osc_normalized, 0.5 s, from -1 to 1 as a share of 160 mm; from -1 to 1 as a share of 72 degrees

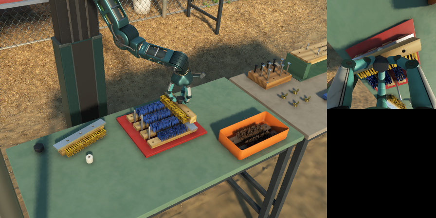R 468 223 128, 0 0 -100, 54 -84 0, 32, tips 0 -26 152, 21 12 151, -21 12 151. Base. Camera 1438 -613 1044, -63 48 -61, 58 81 4

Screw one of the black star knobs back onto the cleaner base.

[-0.003, 0.001, 0.000, 0.004, 0.008, -0.720, 0.76, 0.000, -0.018, 0.012, 0.022, 0.011, 0.018, -0.031, 0.012, 0.018, 0.000, 0.000, 0.000]
